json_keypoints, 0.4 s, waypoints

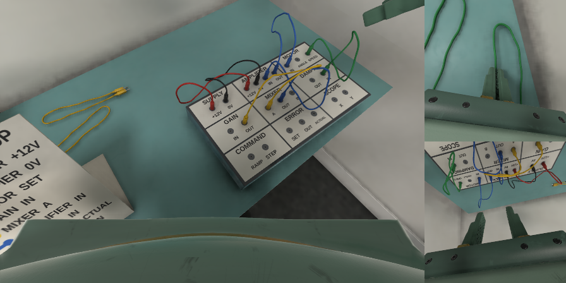R 480 -263 319, 50 35 -79, -58 82 0, 40. L 352 726 33, -5 41 -91, 99 14 1, 2. Base. Head 0 66. Camera 179 1 500, 40 0 -91, 0 -100 0
{"right": {"points": [419.4, -305.3, 414.0, 497.0, -287.2, 319.4, 462.4, -238.4, 319.3]}, "left": {"points": [358.0, 677.7, 142.5, 363.3, 728.1, 33.1, 341.1, 724.9, 32.9]}, "base": [0.0, 0.0, 0.000], "head": [0.001, 1.154]}

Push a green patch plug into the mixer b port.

{"right": {"points": [411.6, -307.0, 410.8, 487.9, -284.1, 316.2, 450.3, -237.6, 316.1]}, "left": {"points": [351.1, 633.2, 231.4, 364.7, 682.7, 122.5, 344.3, 682.4, 121.7]}, "base": [0.0, -0.1, 0.000]}
